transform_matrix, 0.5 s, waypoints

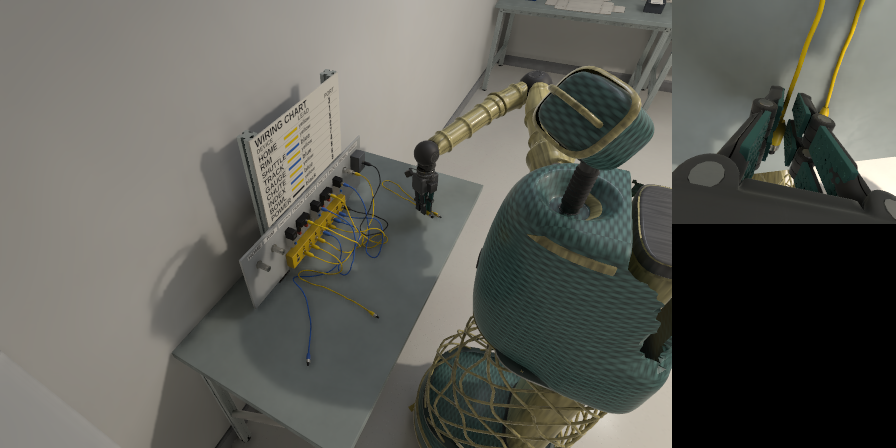R 445 -328 64, -8 6 -100, -55 -84 0, 13. Base. Camera 193 824 1109, 35 -63 -70, -90 -44 -5
matrix: 0.832 -0.549 -0.082 0.445 -0.546 -0.836 0.057 -0.328 -0.100 -0.003 -0.995 0.064; gripper: 0.013
base: 0.000 0.000 0.000

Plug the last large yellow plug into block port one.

matrix: 0.310 -0.950 -0.038 0.462 -0.945 -0.313 0.094 -0.207 -0.101 0.007 -0.995 0.086; gripper: 0.007
base: 0.000 0.000 -0.001
